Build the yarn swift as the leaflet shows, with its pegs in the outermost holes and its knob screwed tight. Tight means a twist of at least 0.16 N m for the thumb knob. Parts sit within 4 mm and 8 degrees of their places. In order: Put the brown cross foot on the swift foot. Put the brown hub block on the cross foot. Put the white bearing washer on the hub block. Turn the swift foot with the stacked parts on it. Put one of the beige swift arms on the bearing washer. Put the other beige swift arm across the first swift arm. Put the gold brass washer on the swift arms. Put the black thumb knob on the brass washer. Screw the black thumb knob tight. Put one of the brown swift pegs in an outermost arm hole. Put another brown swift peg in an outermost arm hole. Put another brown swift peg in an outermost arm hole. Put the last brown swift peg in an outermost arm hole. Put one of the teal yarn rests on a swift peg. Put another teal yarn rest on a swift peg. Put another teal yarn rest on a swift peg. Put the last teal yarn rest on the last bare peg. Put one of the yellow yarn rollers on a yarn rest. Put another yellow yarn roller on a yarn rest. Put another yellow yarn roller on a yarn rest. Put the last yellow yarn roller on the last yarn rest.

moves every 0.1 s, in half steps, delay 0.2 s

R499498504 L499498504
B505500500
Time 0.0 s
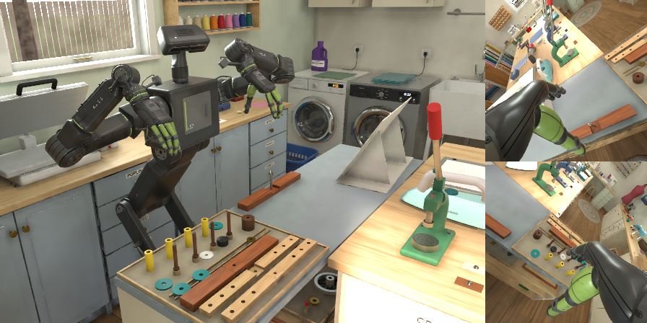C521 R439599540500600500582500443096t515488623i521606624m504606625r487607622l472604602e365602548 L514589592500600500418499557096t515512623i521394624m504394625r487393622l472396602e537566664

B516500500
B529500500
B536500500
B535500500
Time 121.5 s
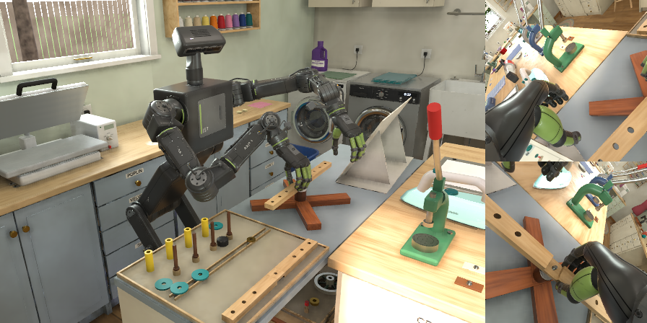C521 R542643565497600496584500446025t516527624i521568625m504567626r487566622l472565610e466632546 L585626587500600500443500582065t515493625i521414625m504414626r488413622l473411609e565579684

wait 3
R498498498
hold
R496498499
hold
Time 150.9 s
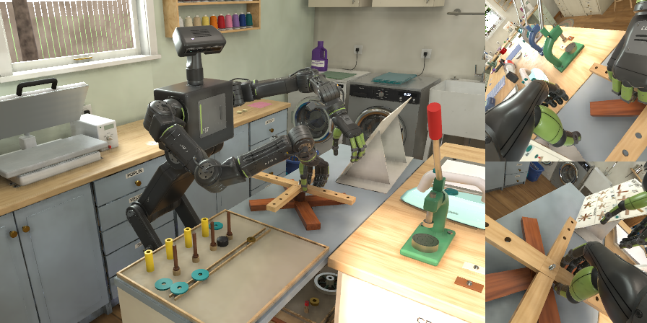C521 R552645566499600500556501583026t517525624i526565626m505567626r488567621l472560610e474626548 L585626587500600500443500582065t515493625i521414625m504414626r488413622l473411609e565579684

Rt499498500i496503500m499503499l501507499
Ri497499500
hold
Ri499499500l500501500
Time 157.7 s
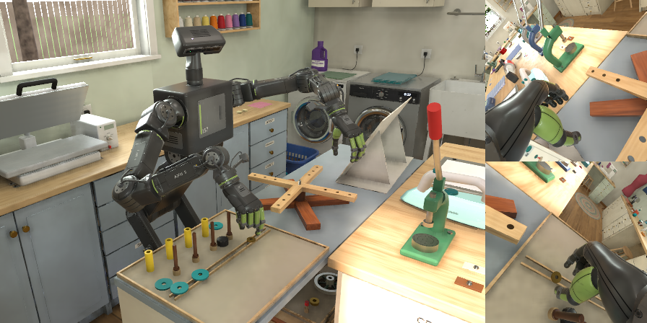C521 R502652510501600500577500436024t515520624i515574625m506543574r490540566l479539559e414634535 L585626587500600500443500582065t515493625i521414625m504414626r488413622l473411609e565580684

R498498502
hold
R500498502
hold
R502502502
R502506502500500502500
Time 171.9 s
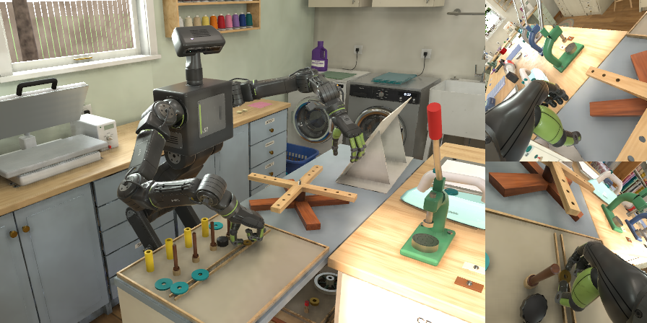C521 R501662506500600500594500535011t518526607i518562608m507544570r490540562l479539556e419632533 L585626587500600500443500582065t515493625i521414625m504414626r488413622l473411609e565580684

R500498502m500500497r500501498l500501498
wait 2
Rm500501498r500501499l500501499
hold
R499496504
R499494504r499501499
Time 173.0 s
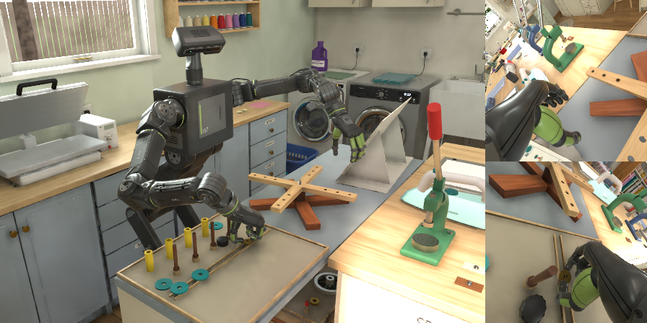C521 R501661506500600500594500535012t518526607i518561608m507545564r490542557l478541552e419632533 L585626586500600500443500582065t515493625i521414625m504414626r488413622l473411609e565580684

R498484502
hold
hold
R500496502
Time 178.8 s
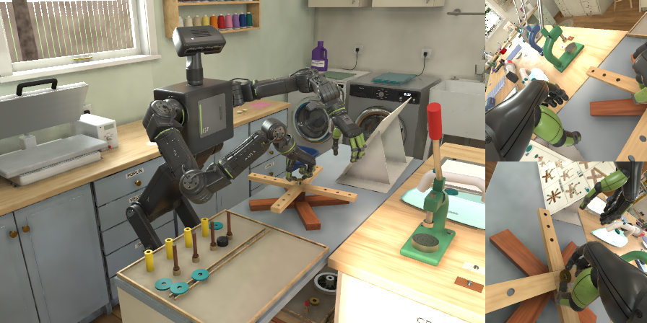C521 R546643571500600500594500535012t517526607i518562608m507545564r490542557l478541552e462633544 L585626587500600500443500582065t515493625i521414625m504414626r488413622l473411609e565579684

R496504501
R496504503
R498504502
R498496500t499501499
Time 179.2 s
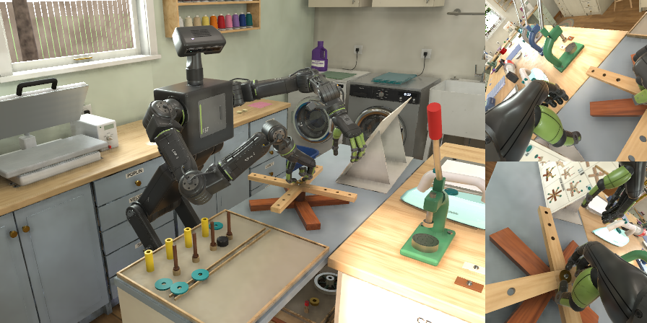C521 R545645571500600500594500535012t517526607i518562609m507545564r490542557l478541552e461634544 L585626587500600500443500582065t515493625i521414625m504414626r488413622l473411609e565579684

hold
hold
hold
hold
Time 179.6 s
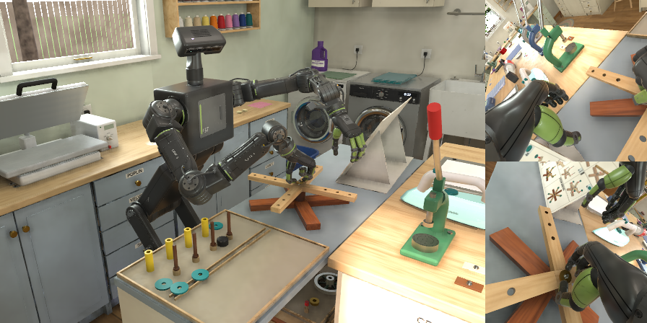C521 R546645571499600500594501535012t517526607i518562609m507545564r490542557l478541552e461634544 L585626587500600500443500582065t515493625i521414625m504414626r488413622l473411609e565579684

hold
R496496503i500497499
Rt499500500i500499500
Rt500498500i500502500
Rt500495500i500504499
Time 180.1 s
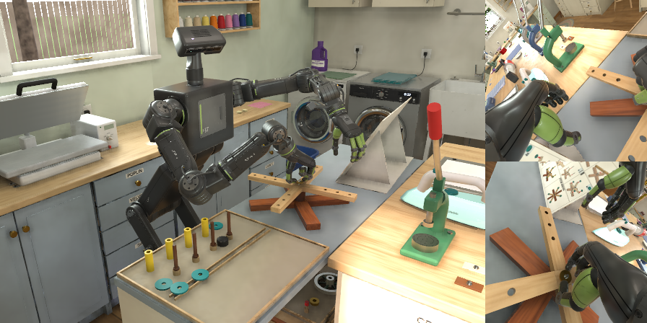C521 R545645571499600500594501535012t516526607i518562609m507545564r490542557l478541552e461634544 L585626587500600500443500582065t515493625i521414625m504414626r488413622l473411609e565579684

R498498500t500492501i499513499m500499503r500500502l500500502
Rt500497500i499511499m500499505
Ri499506500m500500506r500498506l501498505
Ri499501500m500500506r500499505l500499503
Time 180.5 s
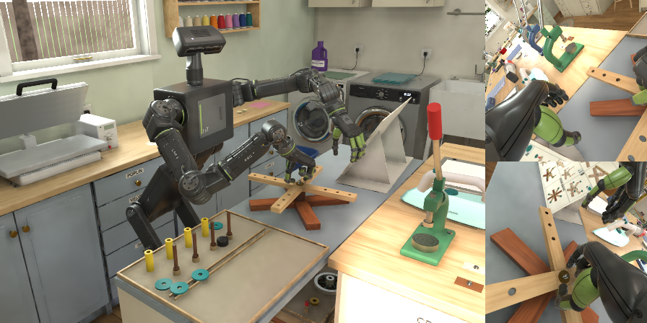C521 R545644571500600500594500535020t516521607i518567608m507544565r490542558l478541552e461634544 L585626587500600500443500582065t515493625i521414625m504414626r488413622l473411609e565579684

Rm500500505r500500503l500500503
Rr500500502l500500502
Rr500500502
hold
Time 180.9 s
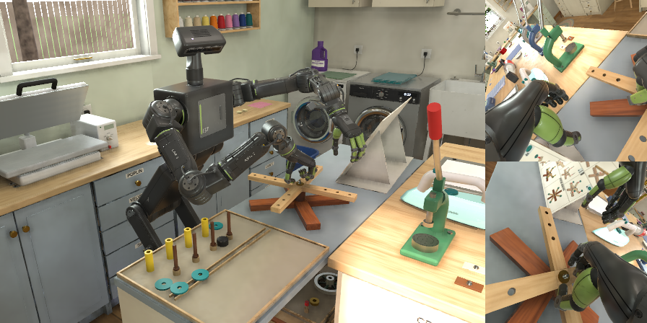C521 R545645571500600500594500535023t516520607i516573608m507544573r490541564l478540557e461634544 L585626587500600500443500582065t515493625i521414625m504414626r488413622l473411609e565579684

Rr500500502l501500501
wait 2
R498490500l500500501
R498480498
R496466499
R493458495
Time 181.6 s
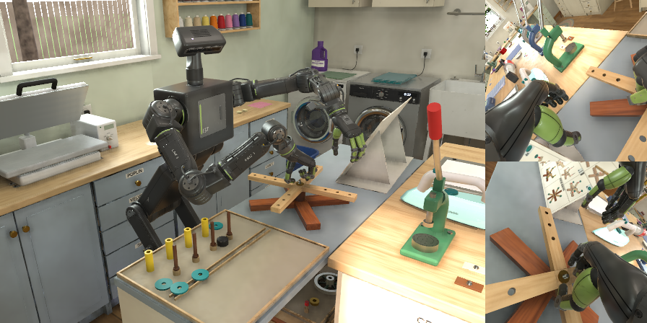C521 R545644571500600500594500535023t516521607i516573608m507544574r490541566l479539559e462634544 L585626587500600500443500582065t515493625i521414625m504414626r488413622l473411609e565579684

R479462481500502500500
R462472465500506500500
R452482453500510500500
R447492447500510500500
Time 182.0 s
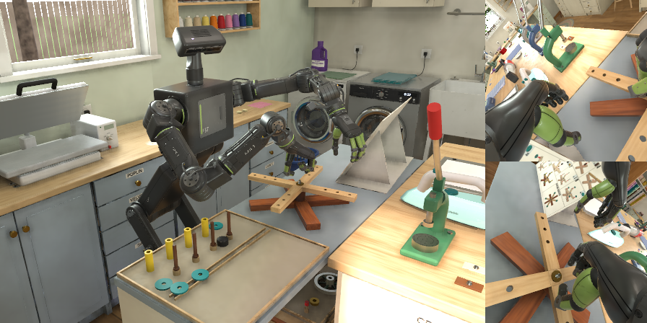C521 R543636569500600500594501534023t516521607i516573608m507544574r490541566l479539560e462630542 L585626587500600500443500582065t515493625i521414625m504414626r488413622l473411609e565579684

R445496446500510500500
R443496446500510500500
R443494446500510500500
R443494448500510500500
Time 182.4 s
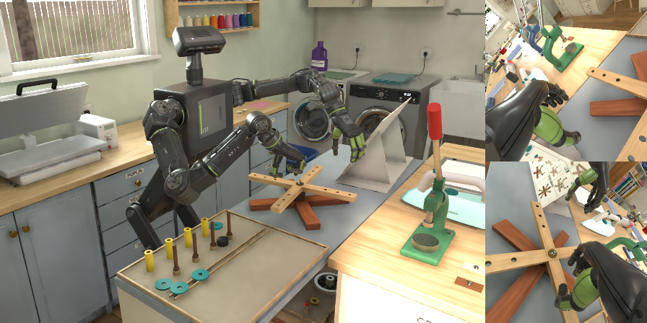C521 R532634557500600500596500527023t516521607i516573608m507544574r490541566l479539560e451630536 L585626587500600500443500582065t515493625i521414625m504414626r488413622l473411609e565579684

R445496448500510502500
R447496445500510502500
R447496447500510500500
R448496449500510500500
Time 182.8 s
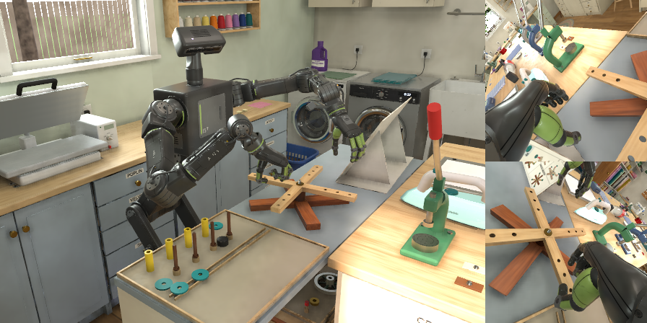C521 R520634545500600500598500519023t516521607i516573608m507544574r490541566l479539560e437629532 L585626587500600500443500582065t515493625i521414625m504414626r488413622l473411609e565580684

R447496447500510500500
R447496445500510500500
R447498447500512502500
R446500450500510502500
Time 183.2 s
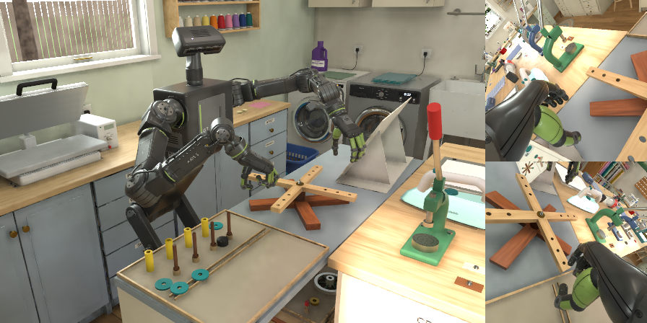C521 R509633533500600500599500511023t516521607i516573608m507544574r490541566l479539560e423627530 L585626587500600500443500582065t515493625i521414625m504414626r488413622l473411609e565580684

R443502448498508500500
R443504448498508500500
R446504452500508500500
R451502457500506500500e463492508
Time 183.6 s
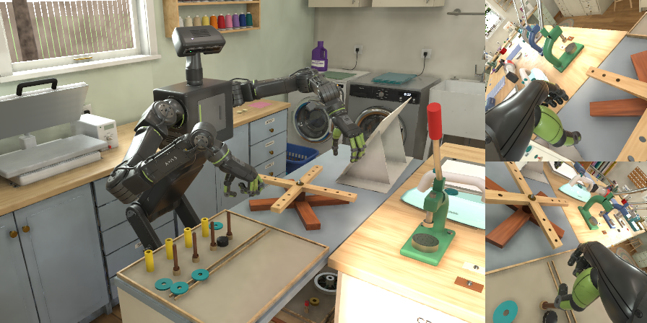C521 R496634520500600500600500504023t516521607i516573608m507544574r490541566l479539560e410624530 L585626587500600500443500582065t515493625i521414625m504414626r488413622l473411609e565580684

R461500468500504500500
R470500476500504502500
R479498483
R487498492498502500500
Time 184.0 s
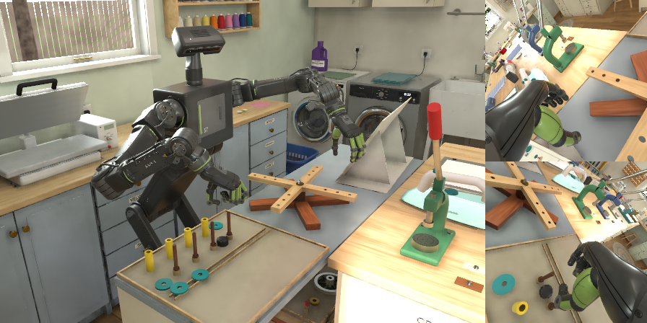C521 R486635510501600501600499499023t516521607i516573608m507544574r490541566l479539560e400622532 L585626586500600500443500582065t515493625i521414625m504414626r488413622l473411609e565580684

R494498499
hold
hold
hold
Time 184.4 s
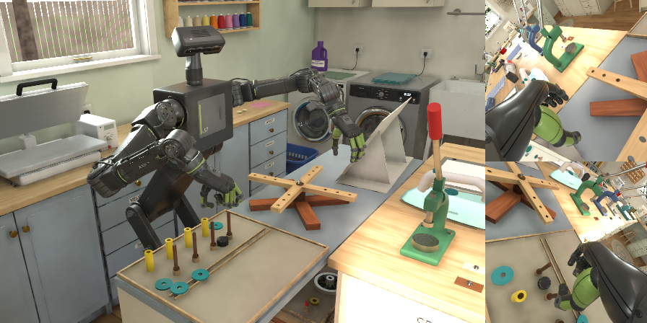C521 R483635508500600500600500497023t516521607i516573608m507544574r490541566l479539560e398621533 L585626587500600500443500582065t515493625i521414625m504414626r488413622l473411609e565580684

hold
hold
R501498504
R501498506
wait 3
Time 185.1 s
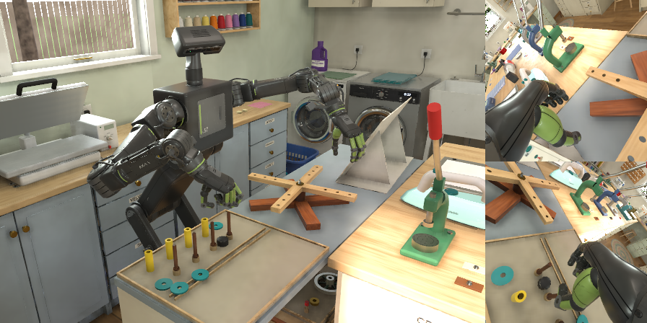C521 R483635508500600500600500497023t516521607i516573608m507544574r490541566l479539560e398621533 L585626587500600500443500582065t515493625i521414625m504414626r488413622l473411609e565580684

Rt500500501i500501502m500500501
Rt501495508i500508510m499501512
Rt503484516i501520516m498514535
Rt501474515i505527513m499537546
Rt498473507i507521505m501557536
Rt498484501m502547516
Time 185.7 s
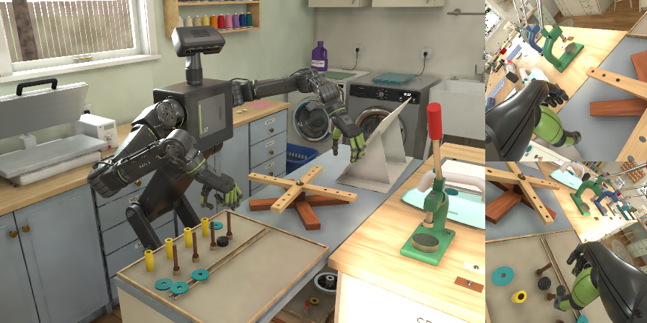C521 R483635508500600500600500497034t518515616i516584619m505545590r490541566l479539560e398621533 L585626587500600500443500582065t515493625i521414625m504414626r488413622l473411609e565580684

Rt498494499i503504499m501527502
Rt499498500m500510500
Rt499498500i501501500m500504500
hold
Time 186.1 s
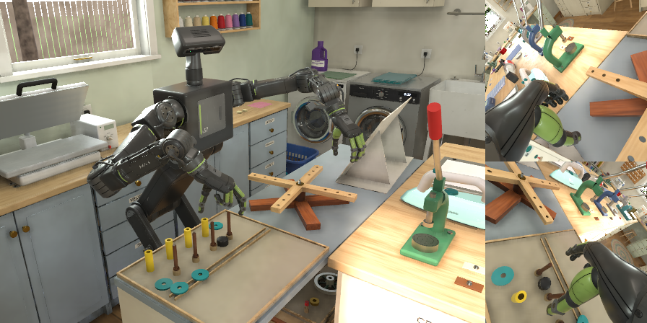C521 R483635508500600500600500497096t516489623i523605624m506602626r490541566l479539560e398621533 L585626587500600500443500582065t515493625i521414625m504414626r488413622l473411609e565580684

hold
R498498502t500512501i500485501m500488499
R498502502t500514501
R498506502t500514501i500487500m500489500
